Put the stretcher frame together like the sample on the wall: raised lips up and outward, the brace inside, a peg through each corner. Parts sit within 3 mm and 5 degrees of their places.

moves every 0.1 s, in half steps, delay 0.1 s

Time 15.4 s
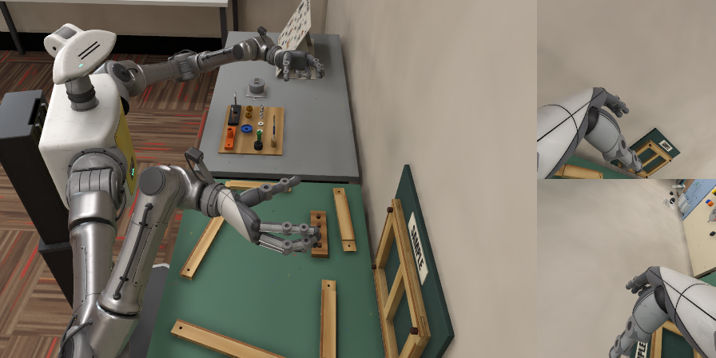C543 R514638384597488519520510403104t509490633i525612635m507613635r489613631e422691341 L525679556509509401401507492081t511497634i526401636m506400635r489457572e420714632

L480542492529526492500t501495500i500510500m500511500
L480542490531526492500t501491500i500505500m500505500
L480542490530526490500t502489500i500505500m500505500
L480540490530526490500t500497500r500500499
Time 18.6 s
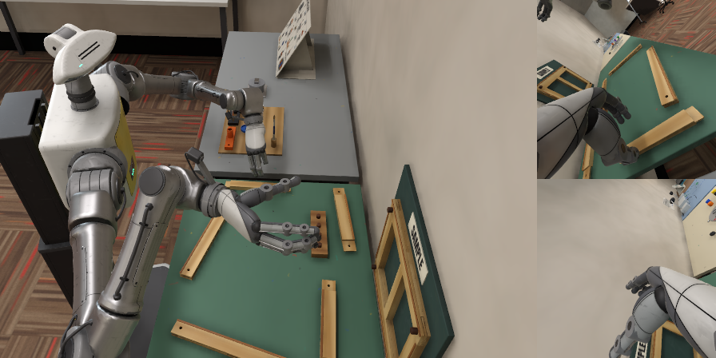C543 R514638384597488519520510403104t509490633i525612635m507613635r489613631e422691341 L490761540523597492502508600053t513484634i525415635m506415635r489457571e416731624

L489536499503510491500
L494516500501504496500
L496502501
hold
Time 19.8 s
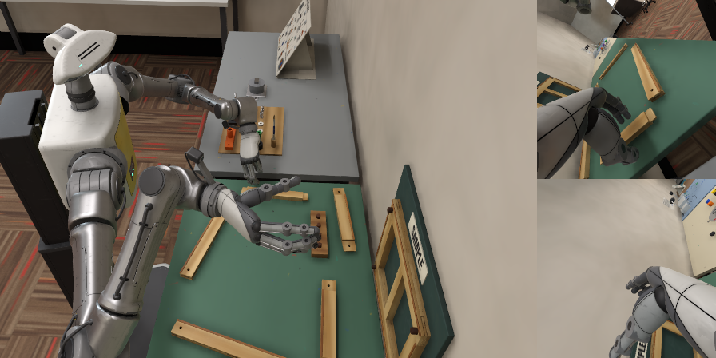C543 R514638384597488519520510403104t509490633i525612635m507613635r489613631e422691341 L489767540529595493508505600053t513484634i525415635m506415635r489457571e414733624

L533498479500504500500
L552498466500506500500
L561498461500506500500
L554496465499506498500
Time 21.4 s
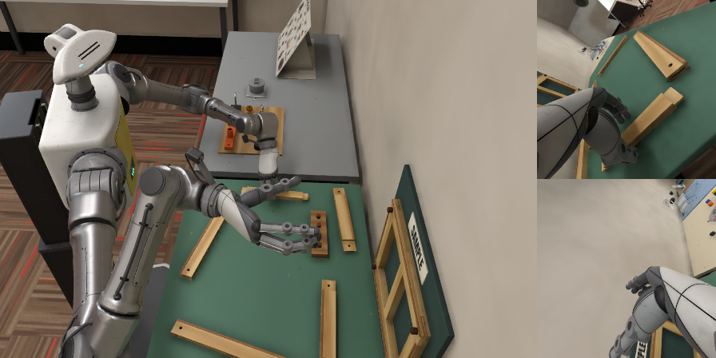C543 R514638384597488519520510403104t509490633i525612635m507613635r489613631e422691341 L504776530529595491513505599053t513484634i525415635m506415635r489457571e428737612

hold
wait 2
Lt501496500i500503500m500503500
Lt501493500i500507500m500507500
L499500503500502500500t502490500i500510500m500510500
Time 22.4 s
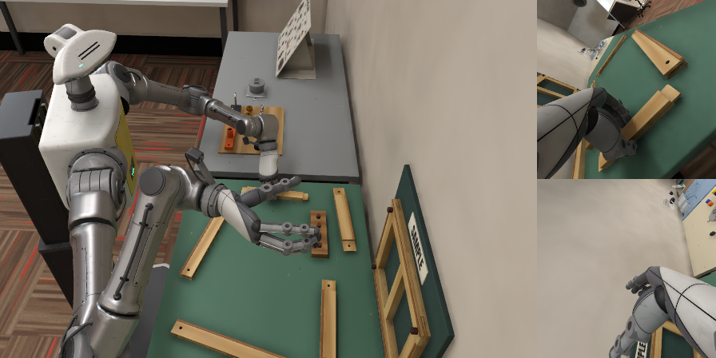C543 R514638384597488519520510403104t509490633i525612635m507613635r489613631e422691341 L505777530529595491514505599030t515473634i525426635m506426635r489457571e428737612

Lt500497500i500504500m500504500
Lt500495500m500501500
Lt502479494i499508498m500507497r500500497
Lt504466487i498515495m500514494
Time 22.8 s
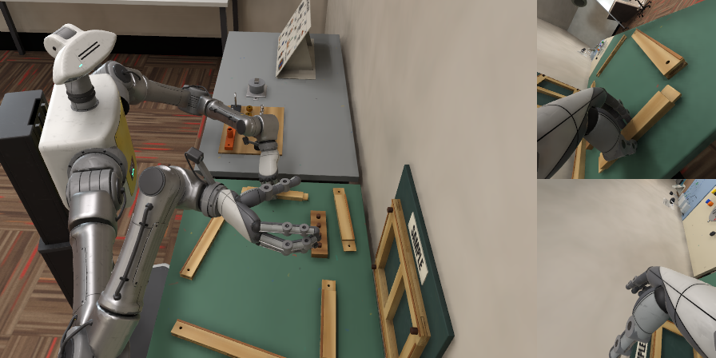C543 R514638384597488519520510403104t509490633i525612635m507613635r489613631e422691341 L504777530529595491514505599028t515472634i525428635m506428635r490457571e428737612

Lt503469488r499500497
L496484501t503471489i498517495m499516494r500500497
L496460501t502473490i498516495m499515494r500500497
L498444501t502475491i498514496m499514495r500500497
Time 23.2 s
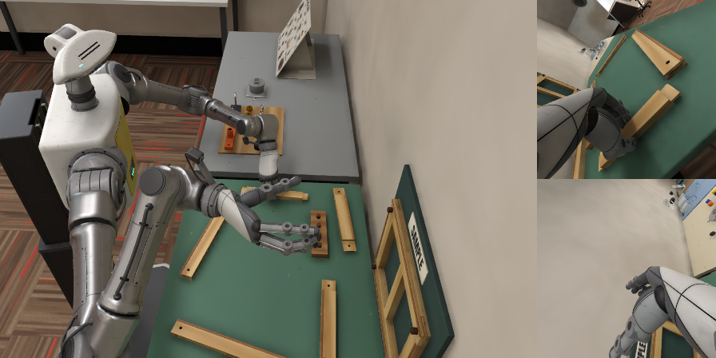C543 R514638384597488519520510403104t509490633i525612635m507613635r489613631e422691341 L504777530529595491514505599024t516468633i525428635m507428635r489456567e428737612

L498440501t502477493i498513497m500512496r500500497
L498454501t502479493i499511497m500511496r500499497
L498476501t501481494m500510496r500499497
Lt501483495i499509497m499509497
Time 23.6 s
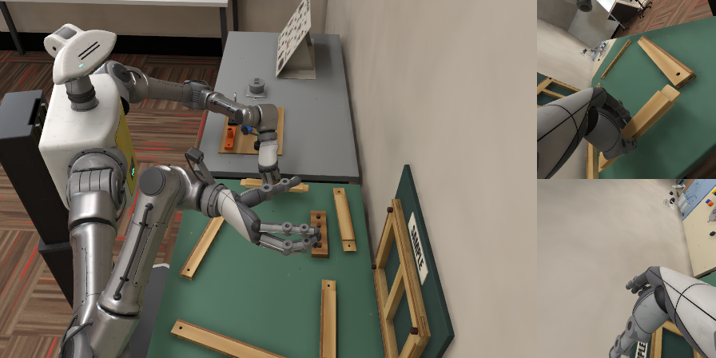C543 R514638384597488519520510403104t509490633i525612635m507613635r489613631e422691341 L504766530529595491514505599024t515469634i525428636m507428635r489456563e431733614

Lt501484496r500499498
Lt501485496i499508498m499508497
L494498487t501484495r500498499
L485498461t501483495i499507498
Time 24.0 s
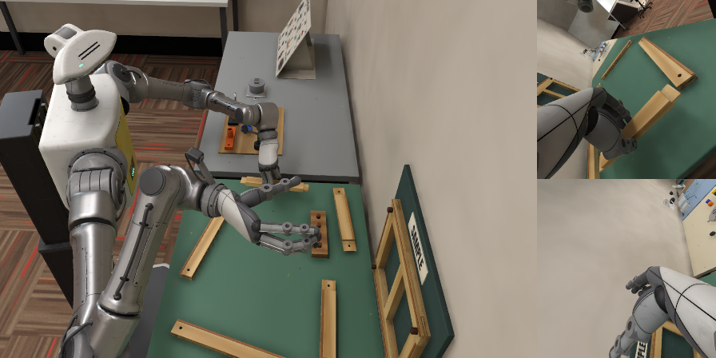C543 R514638384597488519520510403104t509490633i525612635m507613635r489613631e422691341 L504765530529595491514505599025t515470634i526429635m507429635r489455561e431732614

L477500432500502500500t501483495
L470500411t501482495i499508498m500508497
L467500401499504498500t502481495i499509498m500509497
L465500400t502480494
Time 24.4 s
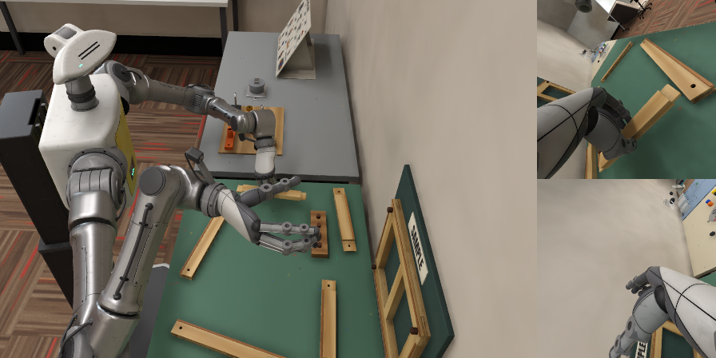C543 R514638384597488519520510403104t509490633i525612635m507613635r489613631e422691341 L501766517528596491515505599025t515470634i526429635m507428635r489453560e435735608

L465500400497504499500t502481494e524532433
L465500400t501482495e522532427
L465502400498504501500t501483495e522528425
L468504403t501483495i499508498m499508497
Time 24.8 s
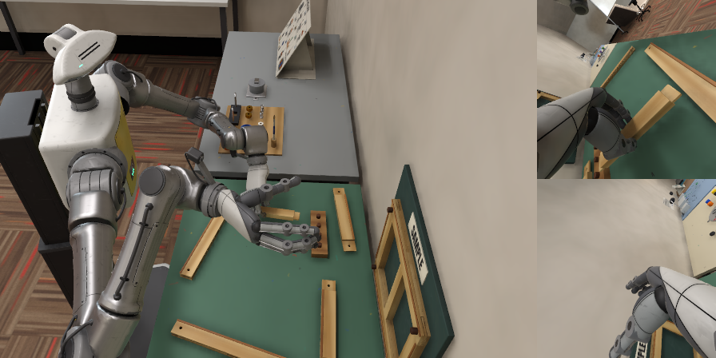C543 R514638384597488519520510403104t509490633i525612635m507613635r489613631e422691341 L494766496528595490517505598025t515469634i526429635m507428635r489453560e440742594

L473518418497502499500t501484495
L479536444497502499500t501484496
L485546469t501484496
L492544488t501484495
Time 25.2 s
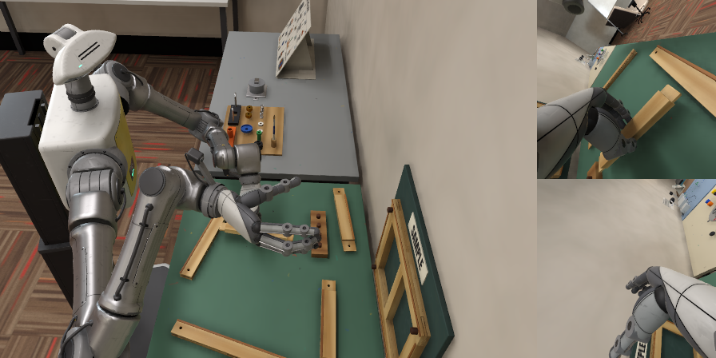C543 R514639384597488519520510403104t509490633i525612635m507613635r489613631e422691341 L489770479528595489519506598025t515470634i526429635m506428635r489453560e442747582

L497534499t501483495
L498516501t501484495
Lt501484495
Lt501483495
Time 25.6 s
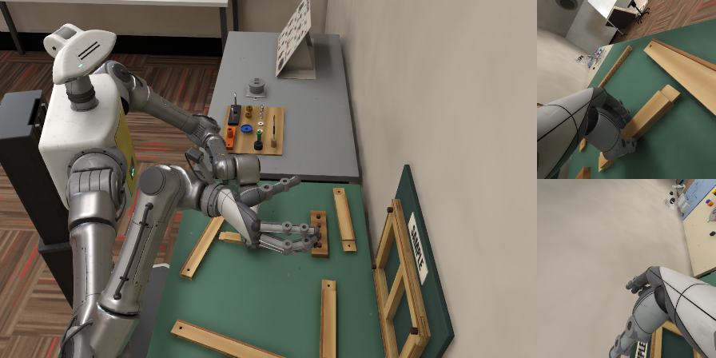C543 R514638384597488519520510403104t509490633i525612635m507613635r489613631e422691341 L489777477528595488519507598025t515470634i526429635m506428635r489453560e439750580

Lt502482495i499509498m500509497
L495500504500502500500t502480494i499509497
L491500505t502480494
L487500506500502500500t502481494
L485500507t502480494
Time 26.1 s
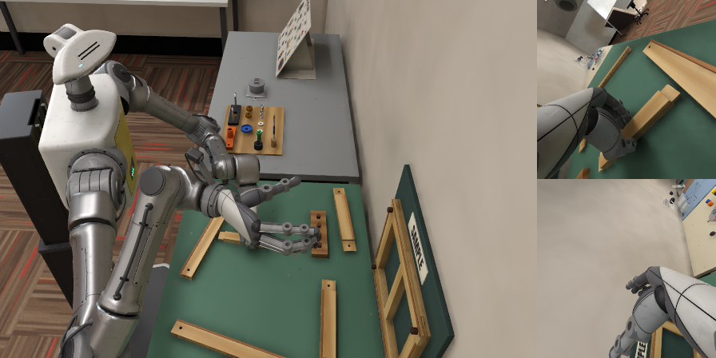C543 R514638384597488519520510403104t509490633i525612635m507613635r489613631e422691341 L488777477528595488520506598025t515469634i526429635m507428635r489453560e439750581

L489500506t502479494i498510498m499510496
L494500508t502479493i498510497m499511496
L496500508500502500500t502479493
L495500504500504500500t502479494
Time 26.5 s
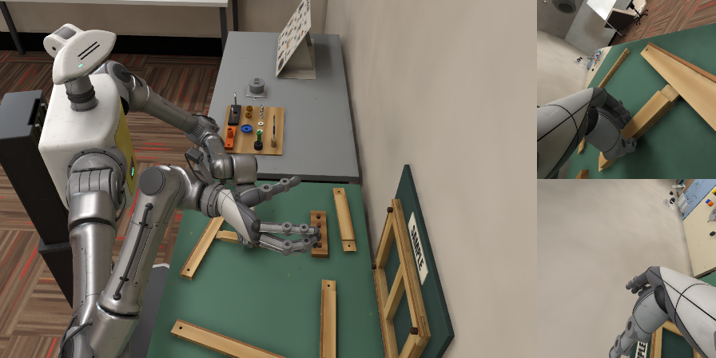C543 R514638384597488519520510403104t509490633i525612635m507613635r489613631e422691341 L486777478528595488521506598025t515469634i525428635m506428635r489453560e438750582

L491500499500508500500t502480494
L485500494500512500500t502479494i499511497
L482500489500516500500t502479494
L481500487500516500500t502479494m500510496
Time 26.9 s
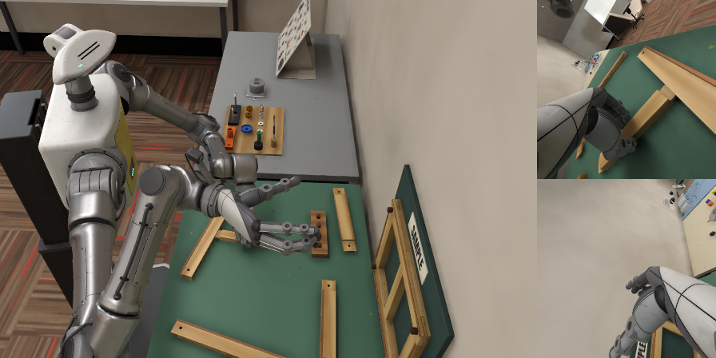C543 R514638384597488519520510403104t509490633i525612635m507613635r489613631e422691341 L485778478527595486526506596025t515469634i525428635m506428635r489453560e439749582

L484500490500512500500t502480494
Lt502480494i499510497
L494500500498504501500t501480494
L496500501498502501500t501480494
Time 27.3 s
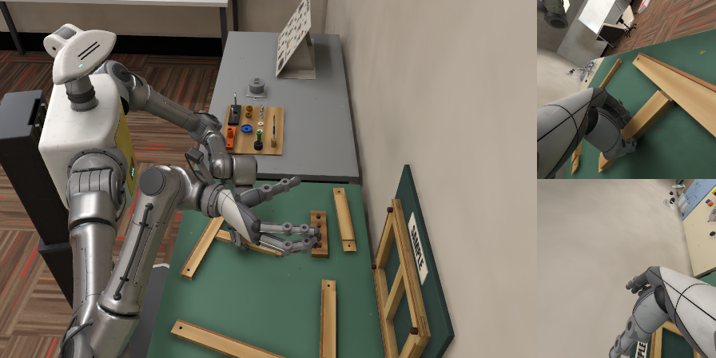C543 R514638384597488519520510403104t509490633i525612635m507613635r489613631e422691341 L482777476527595485534506594025t515469634i525429635m506429635r489453560e441748582

Lt501480494i499509498
L494500502t501480494
L489500504500502500500t501480494
L481500506t501480494
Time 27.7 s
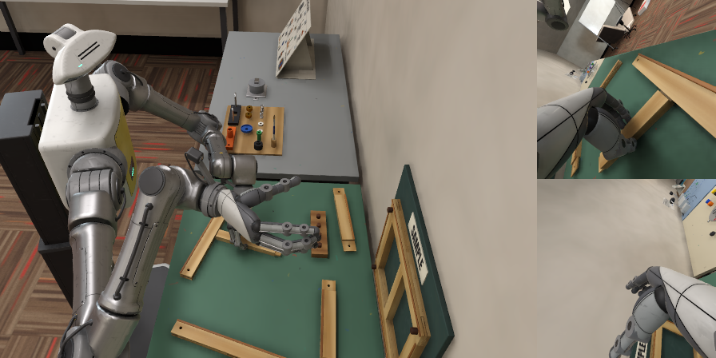C543 R514638384597488519520510403104t509490633i525612635m507613635r489613631e422691341 L482777476526595484534506594025t515469634i525428635m506428635r489453560e441748582

L477500508t501481494
L473500509t501481495m500509497
L474500511t501482495
L474500511t501482495
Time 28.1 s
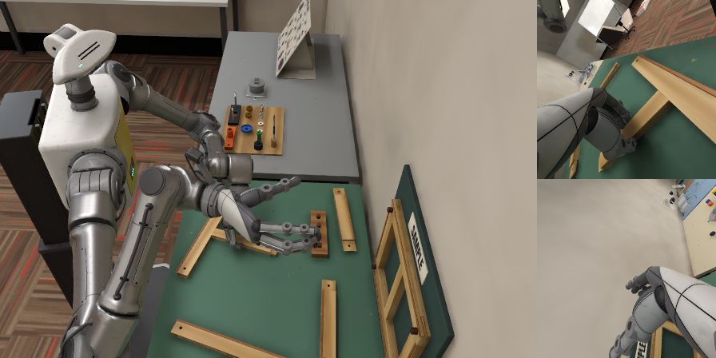C543 R514638384597488519520510403104t509490633i525612635m507613635r489613631e422691341 L477777477526595484535506593025t515469634i526429635m507428635r489453560e438749585

L476500510t501482495
L481500506t501482495
L494500502t501482495i499508498
L502500499t501482495
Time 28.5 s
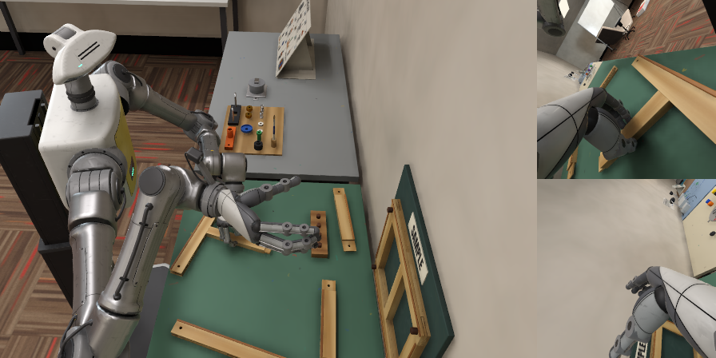C543 R514638384597488519520510403104t509490633i525612635m507613635r489613631e422691341 L473777478526595484535506593025t515470634i526429635m507428635r489453560e436750586

Lt501483495
Lt501483495
Lt501483495
Lt501482495
Lt501482495
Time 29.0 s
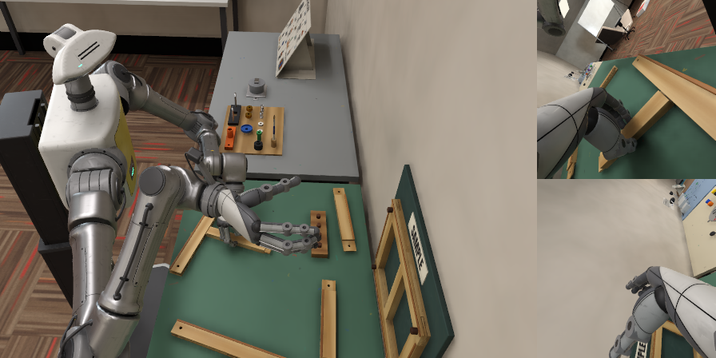C543 R514638384597488519520510403104t509490633i525612635m507613635r489613631e422691341 L474777478526595484535506593025t515469634i526429635m507428635r489453560e437749586

Rr500491501 Lt501482495
Rr499460495 Lt501482495
Ri501500500r500434467 Lt501482495
Rr500445446 Lt501482495
Rr502474452 Lt501482495
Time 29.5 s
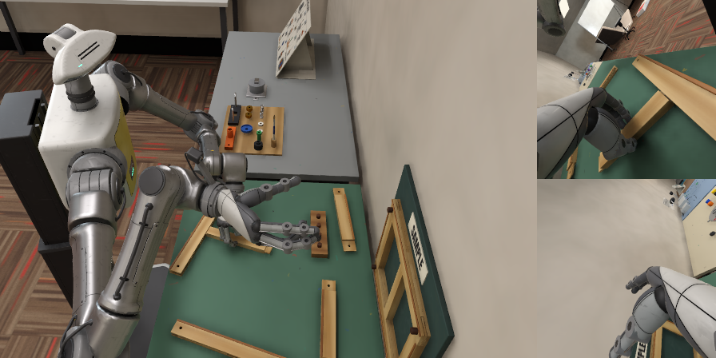C543 R514638384597488519520510403104t509490633i526612635m507613635r488547600e422691341 L474777478526595484535506593025t515469634i526429635m507428635r489453560e437749586

Rr501497473 Lt501482495
Rr501500491 Lt501482495
Rr500500495 Lt501482495
Lt500491498i499504499m500505498
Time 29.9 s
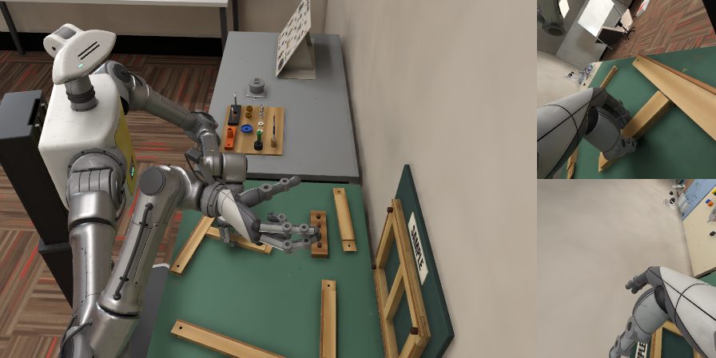C543 R514638384597488519520510403104t509490633i526612635m507613635r489544573e422691341 L474777478526595484535506593025t515469634i526429635m507428635r489453560e437749586

Lt500501500i500501500m500501500
L500498500i500499500m500499500
hold
L498480501t500500499i500499500m500499500e504500494
L498454501t500501500i500499500m500499500
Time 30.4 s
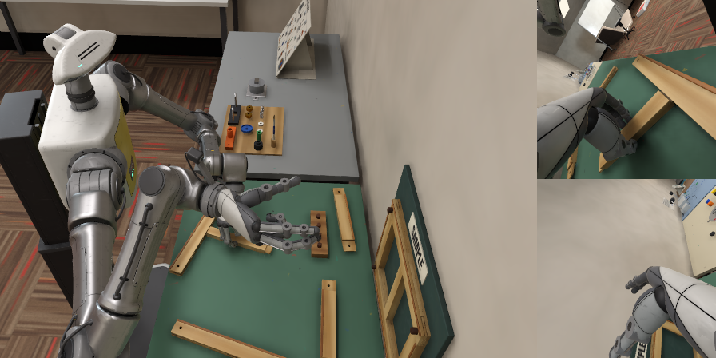C543 R514638384597488519520510403104t509490633i526612635m507613635r489543571e422691341 L474777478526595484535506593028t515472634i526427635m507427635r489453560e437749586

L503432516500494500500t499505500i500495500m500495500
L511426540500484500500t499508500i500492500m500492500r500502505
L520432567498474501500t498510500i500490500m500489500r500503507
L528446584496468499500t498511500i500489500m500489500r500503507
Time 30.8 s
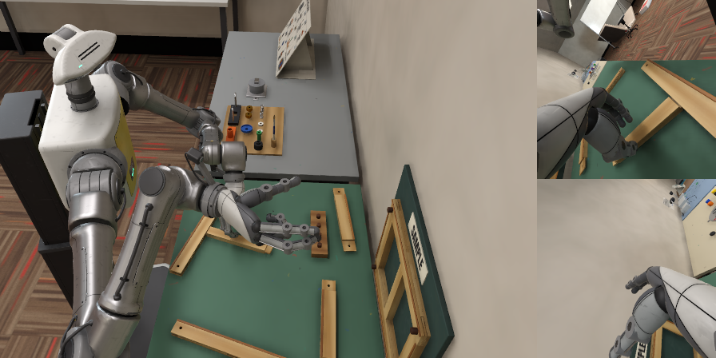C543 R514638384597488519520510403104t509490633i526612635m507613635r489543571e422691341 L476764483527595485528507596041t514477634i526421636m507421635r489455563e439745591

L531456593498464501500t498510500i500490500m500491500r500501506
L531462595498462501500e465490554
L533462594498462501500e465492552
L533462592497462499500m500499500r500500501e466488549
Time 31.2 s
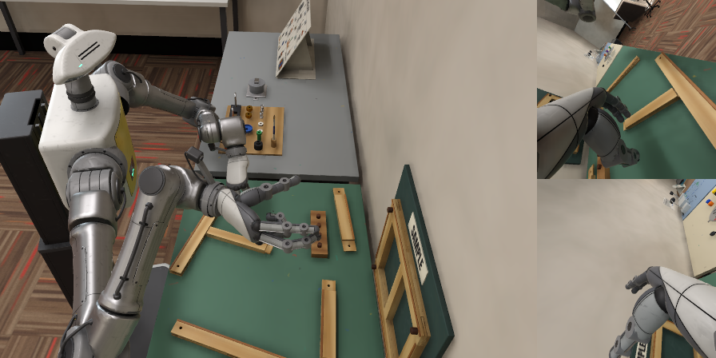C543 R514638384597488519520510403104t509490633i526612635m507613635r489543571e422691341 L482756500530595490506509599061t512488634i526410636m507410635r489457570e433743601

L533460594499462498500e468482549
L532460595500464500500e471480546
L532460595498464501500
L531460593498462501500
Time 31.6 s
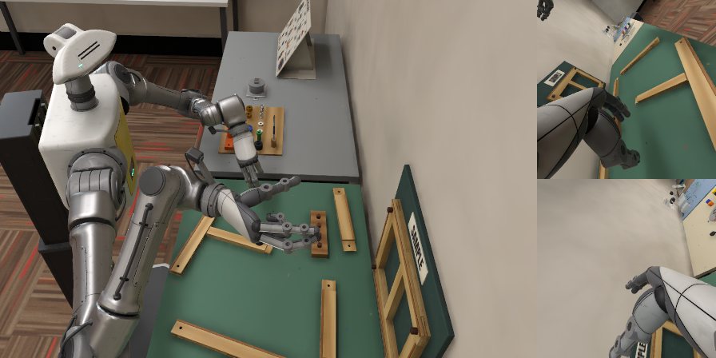C543 R514638384597488519520510403104t509490633i526612635m507613635r489543571e422691341 L489748520532595497480510597063t512489634i526409636m507410635r489457571e426740611

L533460594497462499500
L533460594499462498500
L533462594500462500500
L533460594498462501500
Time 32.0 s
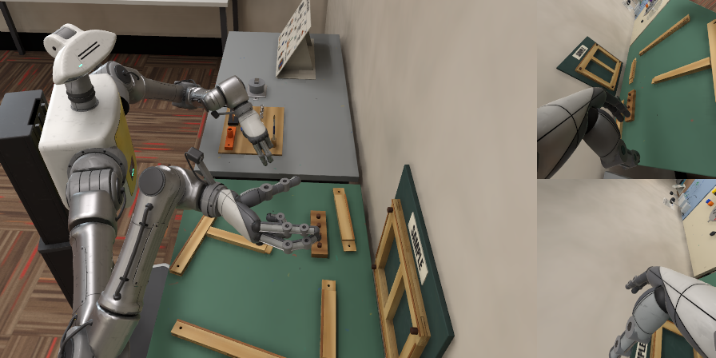C543 R514638384597488519520510403104t509490633i526612635m507613635r489543571e422691341 L496740539532595503455512588063t512489634i526409636m507410635r489457571e420735619

L533460594497464499500e485480524
L531462593497464499500e487482519
L528464584500466500500
L523470570500472500500
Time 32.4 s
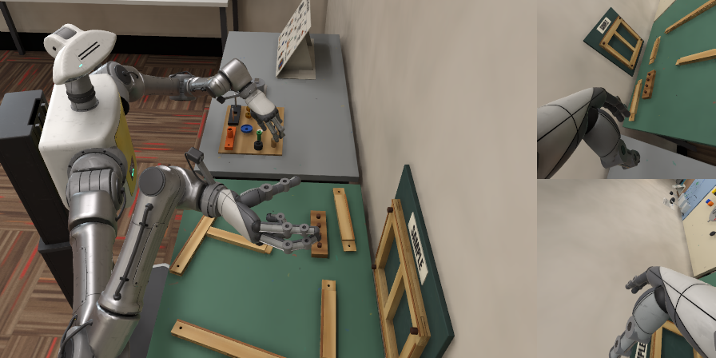C543 R514638384597488519520510403104t509490633i526612635m507613635r489543571e422691341 L503732559530595509433514573063t512489634i526409636m507410635r489457571e416731625

L516480547500482500500
L505490522
L500496506
hold
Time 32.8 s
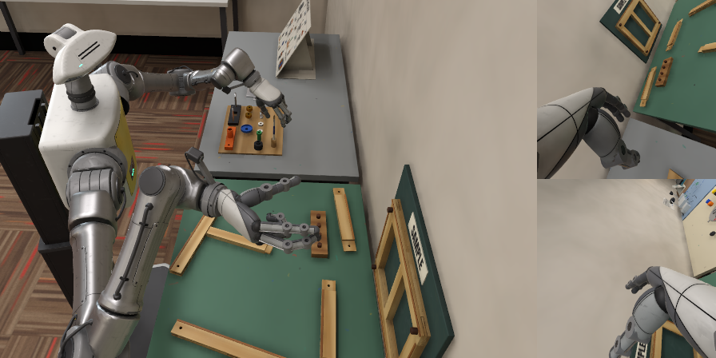C543 R514638384597488519520510403104t509490633i526612635m507613635r489543571e422691341 L506728569528595513424514563063t512489634i526409636m507410635r489457571e416728627

hold
R497498503
R501504510503496501500
R509514522507488502500
R518528536514478504500
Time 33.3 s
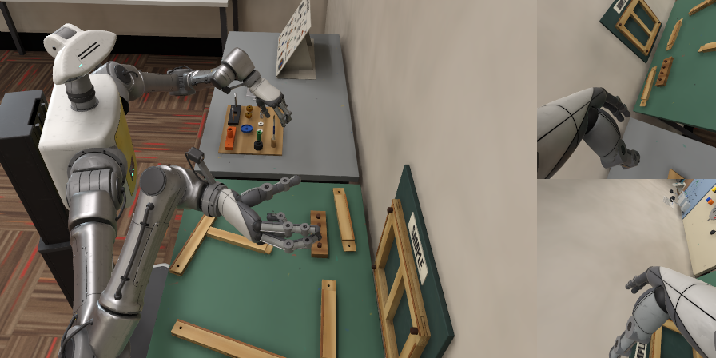C543 R515640386597488522524512404104t509490633i526612635m507613635r489543571e423692341 L506728569528595513424514563063t512489634i526409636m507410635r489457571e416728627

R526540553521470508500
R528550573528462510500e517522507
R528556592538452513500e518524509
R524560610549444515500e523536511
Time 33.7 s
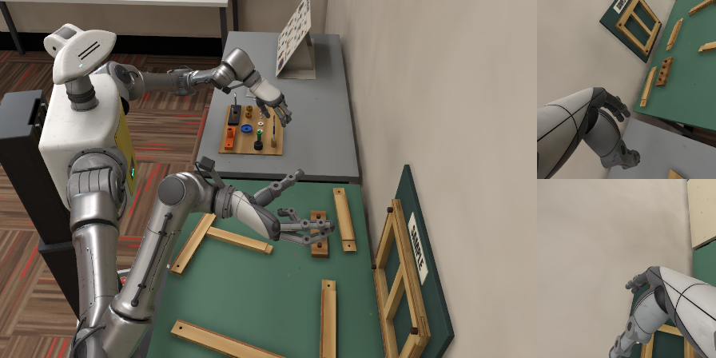C543 R520648398591488540542529414104t509490633i526612635m507613635r489543571e425695342 L506728569528595513424514563063t512489634i526409636m507410635r489457571e416728627

R514558624559440518500e531544517
R504550638570434521500e535546522
R493536645583430527500e537548523 L498498501
R481520645595430534500e544550530
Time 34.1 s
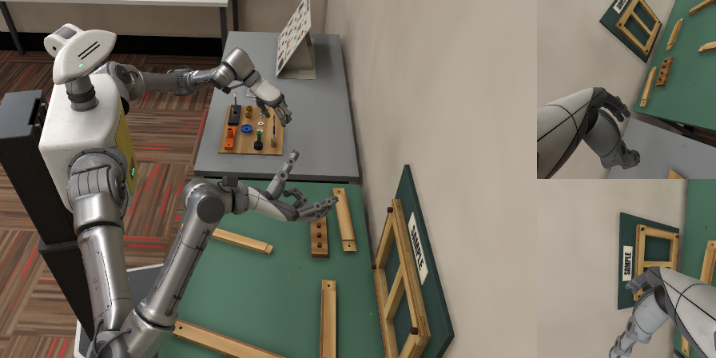C543 R523659425570474567563566459104t509490633i526612635m506613635r489543571e431703346 L506728569528595513424514563063t512489634i526409636m507410635r489457571e416728627

R474498637604430541500e550552536
R476480624614432551500e554552543
R487464606621434561500e559552550
R505458585625440572500e566552558
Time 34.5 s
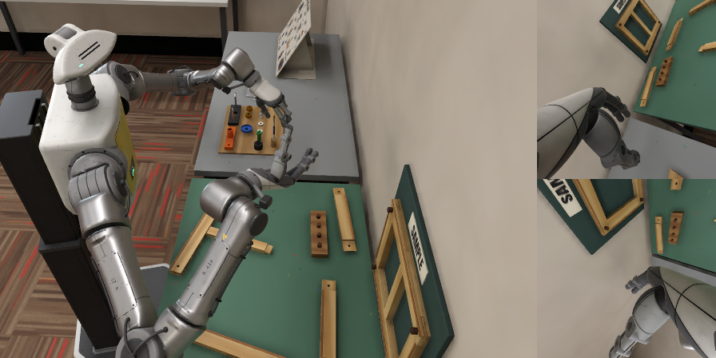C543 R518657452553441562536581546104t509490633i526612635m506613635r489543571e441713353 L506728569528595513424514563063t512489634i526409636m507410635r489457571e416728627

R530464566627446584500e568550564
R560482554623450596500e571550573
R592512554618458606500e574548583
R614550563611466617500e574544589
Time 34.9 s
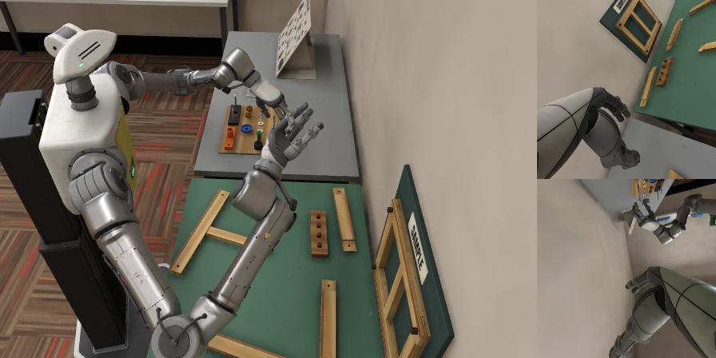C543 R531653465581448526471502596104t509490633i526612635m506613635r489543571e458722368 L506728569528595513424514563063t512489634i526409636m507410635r489457571e416728627

R622590582600474625500e573532592
R618628602585482630500e573516592
R597642613571494624500e572498590
R569650618556506618500e572478584
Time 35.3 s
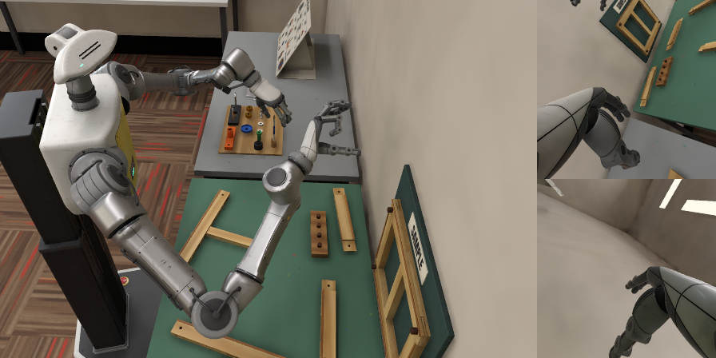C543 R554674482597508524488431572104t509490633i526612635m506613635r489543571e469726382 L507728569528595513424514563063t512489634i526409636m507410635r489457571e416728627

R540654613541514611500e569466580
R513656603526522603500e566458577
R492654585512528593500e559454575
R473650564498534583500e554448573
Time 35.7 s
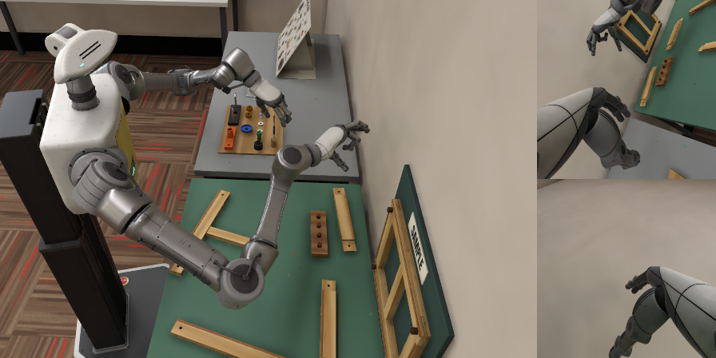C543 R561709504570567524551430549104t509490633i526612635m506613635r489543571e482722398 L506728569528595513424514563063t512489634i526409636m507410635r489457571e416728627

R461638540490538571500e548444568
R456620519482540561500e541448566
R454600501476540548500e534454565
R455582485473540539500e530452558
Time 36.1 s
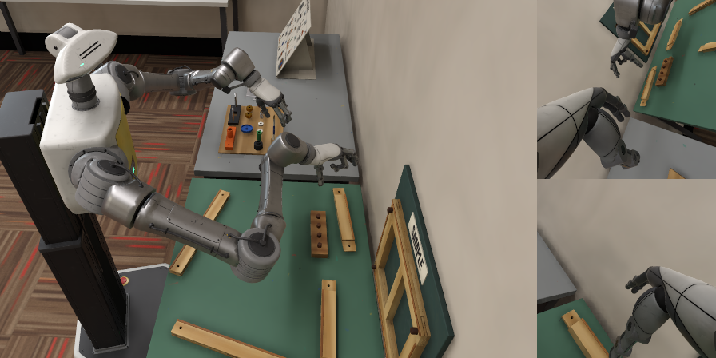C543 R552738511534594504588466533104t509490633i526612635m506613635r489543571e491712412 L506728569528595513424514563063t512489634i526409636m507410635r489457571e416727627

R460564475473538528500e523460551
R465546471473532521500e519464544
R470532472475526515500e515468539
R477520474480522509500e511476532
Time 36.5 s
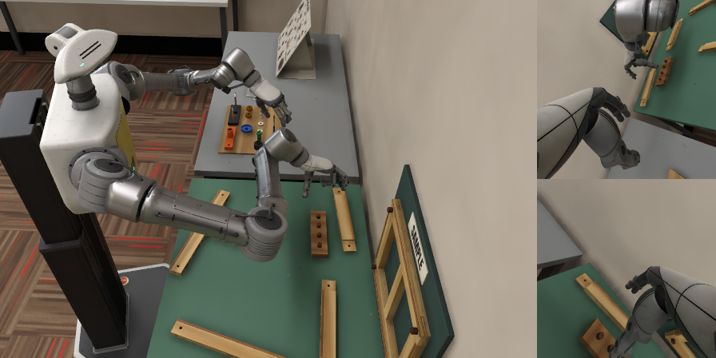C543 R543752504514597478599489512104t509490633i526612635m506613635r489543571e496703423 L506728569528595513424514563063t512489634i526409636m507410635r489457571e416728627

R482512478485516505500e508480523
R489506485489510504500e505486515
hold
hold
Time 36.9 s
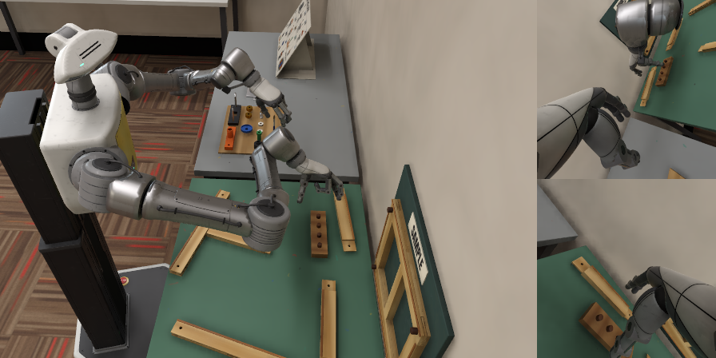C543 R540754501509595469600492505104t509490633i526612635m506613635r489543571e497700426 L506728569528595513424514563063t512489634i526409636m507410635r489457571e416728627

hold
hold
R497498497
R497496497
R497496497
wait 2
